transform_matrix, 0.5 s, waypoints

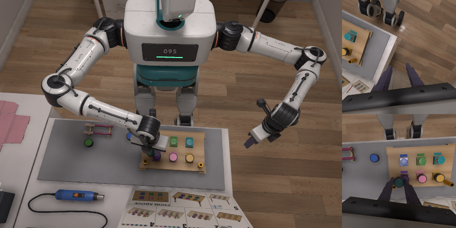R 449 -72 96, 0 -1 -100, 25 97 -1, 36. L 418 350 130, 0 0 -100, -50 87 0, 49. Base. Camera 706 -35 989, -43 5 -90, 2 100 5
right matrix: -0.967 0.254 0.004 0.449 0.254 0.967 -0.009 -0.072 -0.006 -0.008 -1.000 0.096; gripper: 0.036
left matrix: -0.867 -0.497 0.003 0.418 -0.497 0.867 -0.001 0.350 -0.002 -0.002 -1.000 0.130; gripper: 0.049
base: 0.000 0.000 0.000

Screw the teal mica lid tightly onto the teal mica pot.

right matrix: -0.717 -0.697 0.002 0.411 -0.697 0.717 -0.003 0.045 0.000 -0.003 -1.000 0.094; gripper: 0.028
left matrix: -0.867 -0.498 0.004 0.418 -0.498 0.867 -0.002 0.350 -0.002 -0.003 -1.000 0.130
